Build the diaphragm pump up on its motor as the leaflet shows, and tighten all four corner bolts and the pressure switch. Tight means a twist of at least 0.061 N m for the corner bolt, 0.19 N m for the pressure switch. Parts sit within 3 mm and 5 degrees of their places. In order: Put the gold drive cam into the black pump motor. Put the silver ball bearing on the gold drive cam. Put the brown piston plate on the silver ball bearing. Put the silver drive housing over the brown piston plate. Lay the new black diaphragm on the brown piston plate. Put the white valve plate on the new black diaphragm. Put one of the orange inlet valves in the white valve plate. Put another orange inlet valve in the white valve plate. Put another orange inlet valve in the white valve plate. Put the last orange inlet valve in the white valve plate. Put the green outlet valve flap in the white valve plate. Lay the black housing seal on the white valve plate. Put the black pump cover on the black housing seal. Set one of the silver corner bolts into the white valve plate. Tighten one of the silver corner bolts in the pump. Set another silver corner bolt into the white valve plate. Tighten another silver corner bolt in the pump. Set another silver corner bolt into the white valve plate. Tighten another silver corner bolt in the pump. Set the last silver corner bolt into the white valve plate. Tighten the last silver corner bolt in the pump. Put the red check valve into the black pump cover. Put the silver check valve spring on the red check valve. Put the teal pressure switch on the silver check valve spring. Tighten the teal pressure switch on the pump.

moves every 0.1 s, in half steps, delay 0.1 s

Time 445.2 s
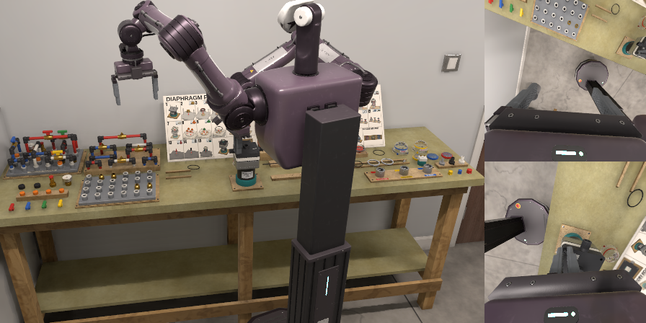C528 R497714674500600500472500596007e561608689 L417636614500600500591500540110e463569553

R506498498500618500500
R506498498500618500500
R506498498500616500500
R505498496500616500500e500512503
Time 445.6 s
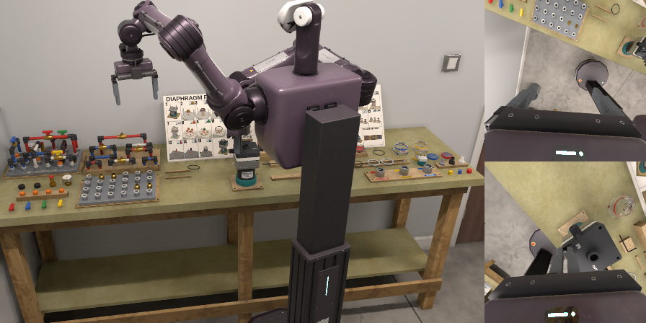C528 R497714674500600500558500581007e564617693 L416636614500600500591500540110e463569553

R505498496500616500500e496502498
R505498496500616500500e496502498
R505498496500618500500e496500498
R505498496500618500500e495498497
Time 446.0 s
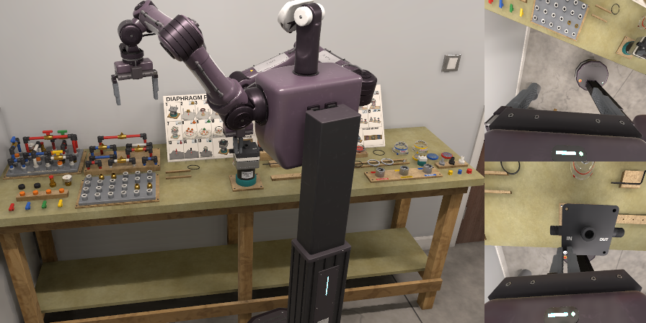C528 R498714674500600500600500505007e564617693 L417636614500600500591500540110e463569553

R505498496500616500500e495498497
R505498496500616500500e496504498
R503498495500616500500e496502498
R503500495500616500514e496502498
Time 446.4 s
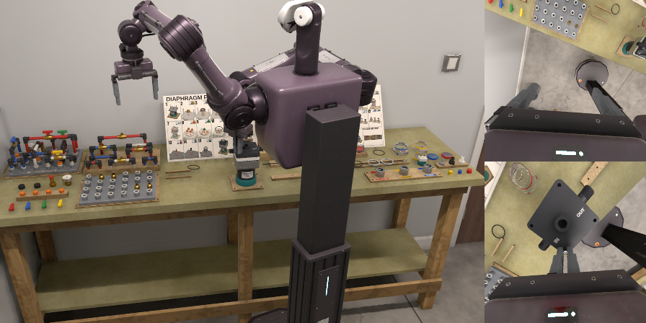C528 R498714674500600501566500425007e564617693 L417636614500600500591500540110e463569553

R502498496498616501508e496500498
R502498496498600501500
R502498496500518500500
R503498498500430500500
